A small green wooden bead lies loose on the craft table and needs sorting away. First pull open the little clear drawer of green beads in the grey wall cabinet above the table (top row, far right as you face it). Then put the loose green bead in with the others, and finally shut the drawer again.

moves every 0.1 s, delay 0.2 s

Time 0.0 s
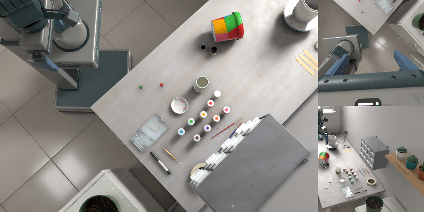C579 R438660322499600501497501400110e402648391

hold
R504502497499501499500
R511506492499503497494
R521511484498506494500
R531515476496508491491
R538518471495510489500
R542519468495511488495
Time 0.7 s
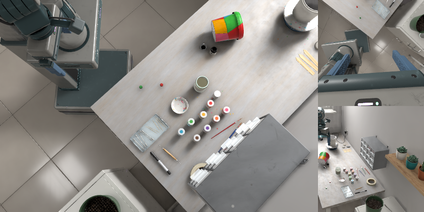C579 R443663318505600499491499400099e403648390

R543521465494512487500
R544522464494512487494
R544522465494512487500
R545521466494511487496
R544522466494512487500
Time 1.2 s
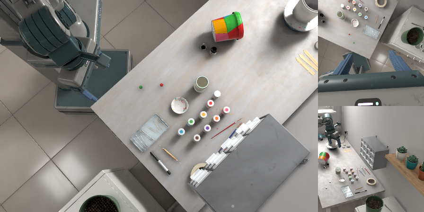C579 R464673301524596487471494405088e408648385

R543522467493512486495
R542522466493512486500
R542521465494511487495
R542521464494511487500
R543521465494511488496
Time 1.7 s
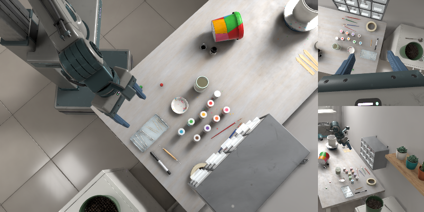C579 R485684284540587470450494414074e415649378

R543520466494511488500
R543518464495510489497
R542518463495509490500
R541518464495508491500
R537517467496506492500
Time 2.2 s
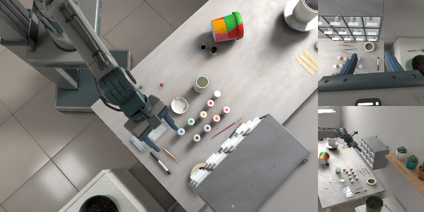C579 R506695266549575455434498425067e427654368

R532515469497504495500
R524512474
R518508482499501499503
R510504490
R503501496500500499496
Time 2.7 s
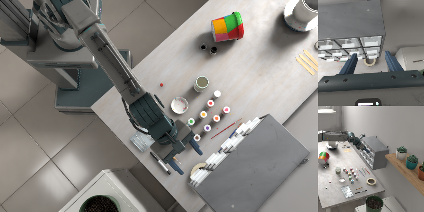C579 R522703251552568448428501430067e441664356

hold
hold
R500500501500500500506
hold
R500500500
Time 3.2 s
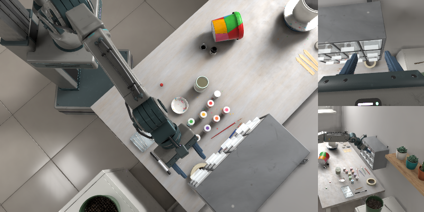C579 R523703249552568448428502430066e443666353

hold
hold
R504506495500500500496
R509513491500500500492
R513519487
R514518487499501500500
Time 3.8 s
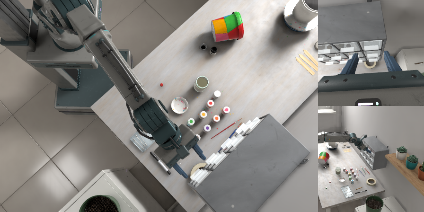C579 R524704249552568448428502430062e444667353

R511515489
R508512491
R504506494500500500500
R501502498
hold
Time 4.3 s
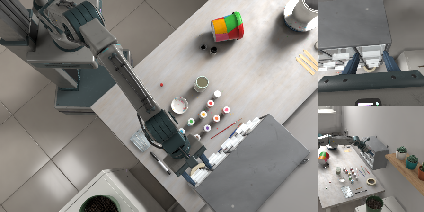C579 R530713242551567447428501431058e449673347

R500499501500500500482
R500500500
hold
hold
hold
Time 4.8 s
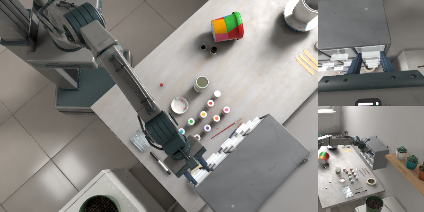C579 R530713242551568447428501431044e450674347

hold
R495500507
R488500514
R481500522
R478501526
R476502528
R474502529
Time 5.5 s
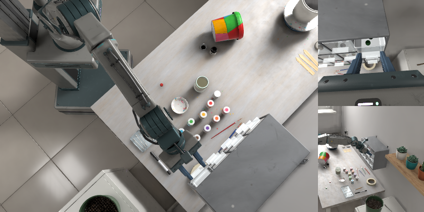C579 R525713247551567447428501431044e446669351

R475502529
R477502527
R482502521
R488502515
R495502508
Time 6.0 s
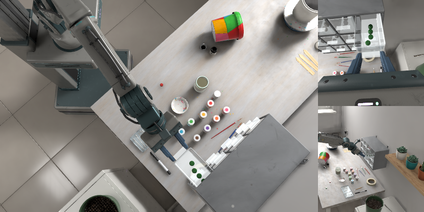C579 R513713260552567446427501431044e434657364

hold
hold
hold
R501500500500500500500
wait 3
R500500500
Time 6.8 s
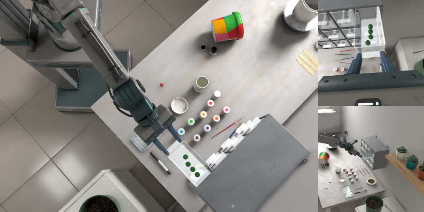C579 R509713264551567446427501431044e430655367

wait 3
R500500500500500500514
hold
hold
R500500500
R499500502
R493500508501500500500
R485502517
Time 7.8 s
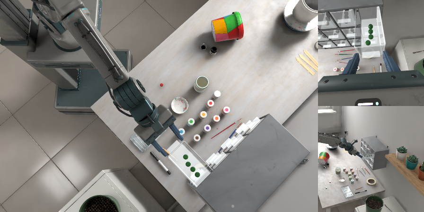C579 R509713264552567447428501431058e430655367

R476507527502500502500
R473514535503499503500
R475526540506500506500
R478537541508500508503
R484545541510500510500
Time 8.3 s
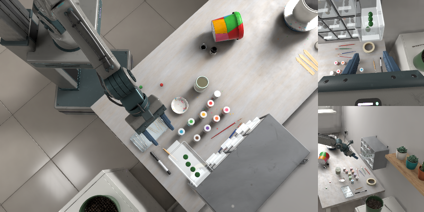C579 R502715272551569448428501431058e423651374

R486548539511500510494
R488549538511500510500
R487548537511500510500
R487548538511500510500
R487547539511500510500
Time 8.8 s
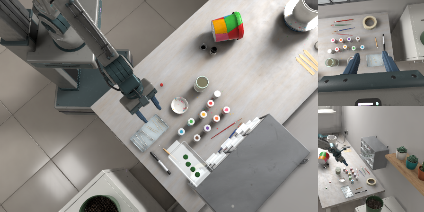C579 R492738294539584461428501431055e420650379

R486547540511500510500
R486547540511500510497
R486547540510500510500
R487546539510500510500
R487547538510500510500
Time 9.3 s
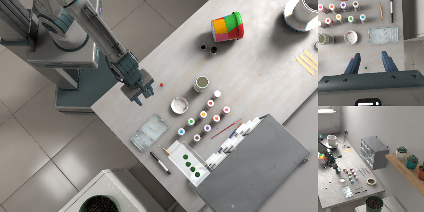C579 R485762314523595478427502431052e426651378

R488548536510500510500
R489549533510500509500
R489549529509500507503
R491548521506500505500
R494544514504500504500
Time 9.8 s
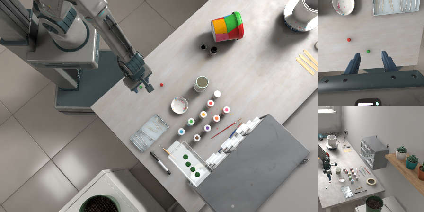C579 R480784331507599493427501432052e440657373

R498533507502500502496
R500522502
R500511500
hold
hold
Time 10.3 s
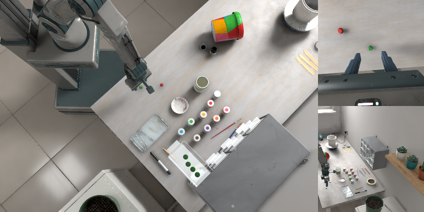C579 R477806340500600501427501432051e453667365

hold
hold
R500506500500500500493
R500513501500500500486
R501519501
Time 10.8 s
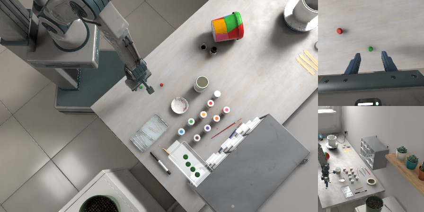C579 R477807340500600501427501432051e454668364

R501520501
R500518501
R499515501
R500512500
R500509500
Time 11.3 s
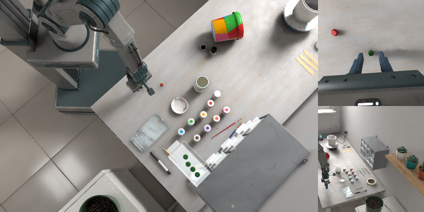C579 R477816340500600501427501432037e459673360

R500505500
R500502500
hold
R500500500500500500476
hold
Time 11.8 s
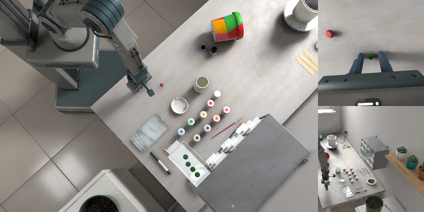C579 R477820340500600501427501432037e462677357

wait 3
R500500501500500500497
hold
R500500500
hold
R500498500
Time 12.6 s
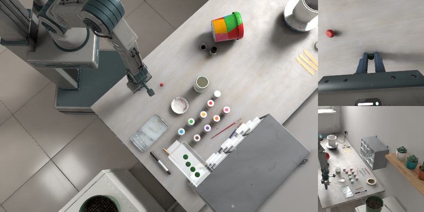C579 R477820340500600501427501432015e462677358

R500491500
R501480499
R502466496499500499500
R502455493
R503447487498500498500
R505445480496500496500
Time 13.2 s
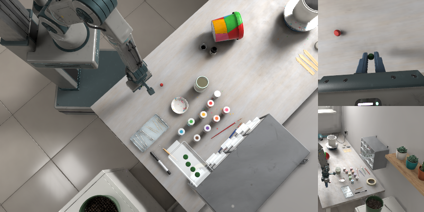C579 R477810339501600501427501432015e457671362

R506446476494500495500
R506447475494500494500
R507448473494500494500
R508447470493500494500
R510447469493500494500
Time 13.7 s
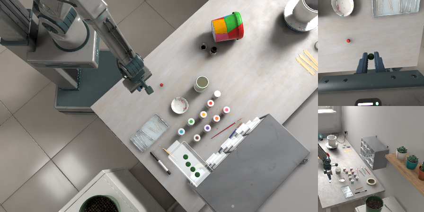C579 R480782329509599493427502432015e438657373

R511447469493500494500
R509448469493500494500
R508448470493500494500
R507448471493500493500
R507447471493500493500
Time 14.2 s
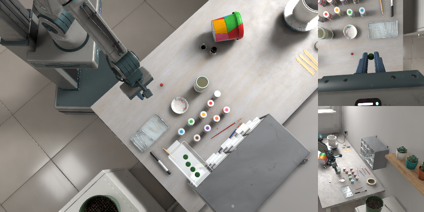C579 R484755313520596481427501431015e424651379

R508448471493500494500
R509448471493500494500
R509448471493500494500
R508447470493500493500
R510448469493500493500
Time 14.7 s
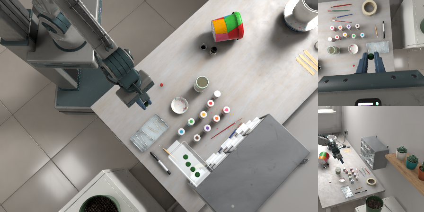C579 R488730300529591471428501431015e417649382

R513450467494500494500
R519457463494500495500
R525465459495500495500
R532475456496500496500
R536483455
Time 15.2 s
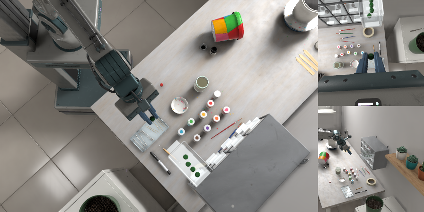C579 R495703281539583460428501431015e420650379

R539492455
R541499456
R540505458499500499500
R536508461
R530515468
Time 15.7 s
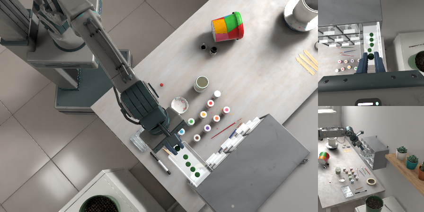C579 R514697259541581458428501431015e440661360

R524523474
R520528479
R517529482
R513527485
R510523488
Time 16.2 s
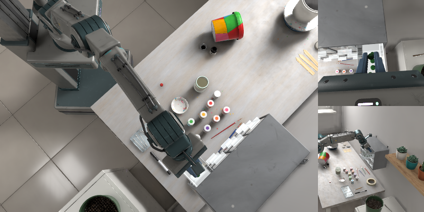C579 R527707244542581458428501431015e453681341

R508517491
R507513493
R505507496
R502502499
hold
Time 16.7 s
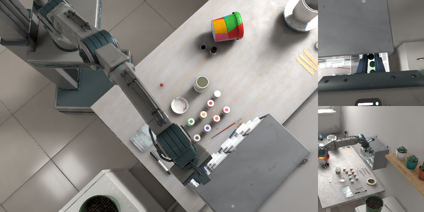C579 R532717239542580458428501431015e457690335

hold
R500500500500500500506
hold
hold
hold
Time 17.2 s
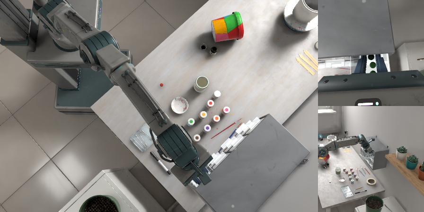C579 R532717239542580458428501431021e458691335

R499499501
R497493504
R494485508
R490477512
R486473515
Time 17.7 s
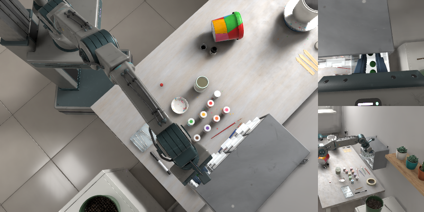C579 R531715240542580458428501431021e457690335

R484472517
R481473520
R476480525
R469487532
R464494538499500500500
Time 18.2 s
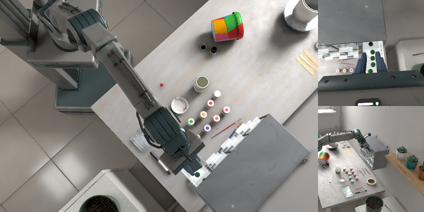C579 R524702248542580458428501431021e452677344

R463500539
R469510533500500500500
R477519524
R489522512
R498518504500500500500
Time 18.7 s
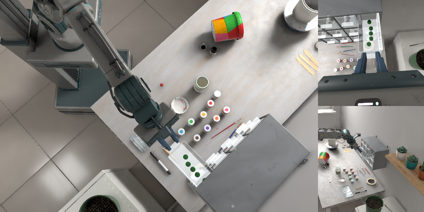C579 R507702266543579456428501431021e435658365

R502510499
R501504499
hold
hold
R505500495
R509499490
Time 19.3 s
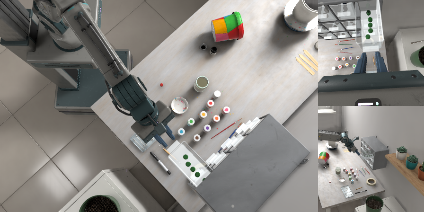C579 R506708268543579456428501431021e432656368

R514500486
R516500485
R520500481
R523500476
R525501474
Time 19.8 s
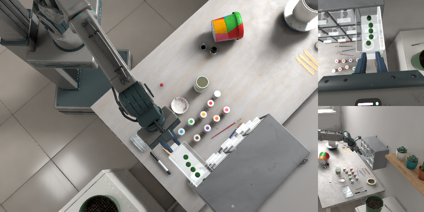C579 R511708263543579457428501431021e437659363

R525500473
R525499473
R524499474
R520500478
R516500482
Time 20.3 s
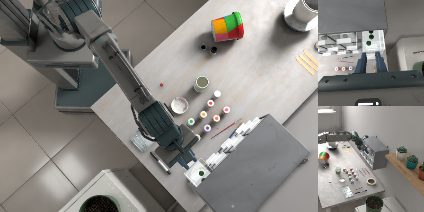C579 R523708250543580457428501431021e449672349

R511500487
R508500491
R504500496
hold
hold
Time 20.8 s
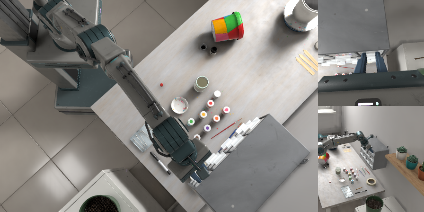C579 R530708242542580457428501431021e456687337

R497498503499500499504
R490497510499500499516
R480493521
R472490530500500500535
R466486535
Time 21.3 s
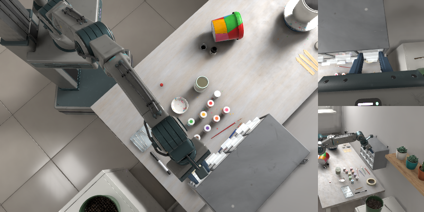C579 R529708243543579457428501431037e454682340

R464485537500500500532
R467485535
R472488530501500501511
R481491521501500501500
R487494514
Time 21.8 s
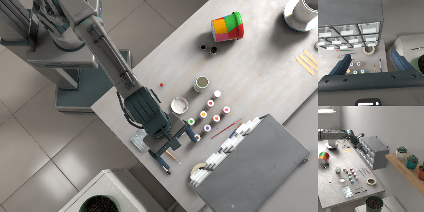C579 R513701260544579456428501431099e439661360

R493496507
hold
hold
hold
hold
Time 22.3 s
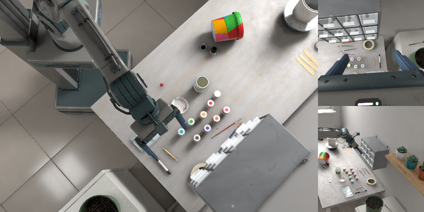C579 R506698267543579457428501431110e433656367

hold
hold
hold
hold
hold
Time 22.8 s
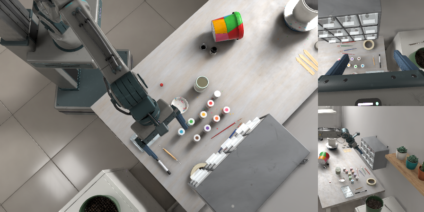C579 R506698266543579457428501431110e433656366

hold
hold
hold
hold
hold
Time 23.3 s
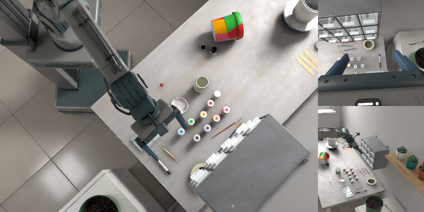C579 R506698266543579457428501431110e433656366

done
